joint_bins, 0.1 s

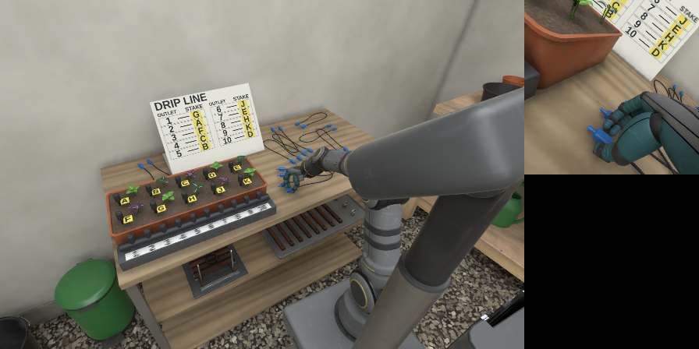R joints 6 13 -6 109 42 32 -47, 525 -20 848, -2 18 -98, 99 12 0, 21, tips 13 23 104, 18 56 105, 3 56 105. Torso joints 394. Base. Camera -146 396 1544, 71 -32 -63, -41 -91 0

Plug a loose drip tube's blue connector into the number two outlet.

128 128 128 128 128 128 128 65 128 128 128 128 128 128 128 128 128 128 128 128 128
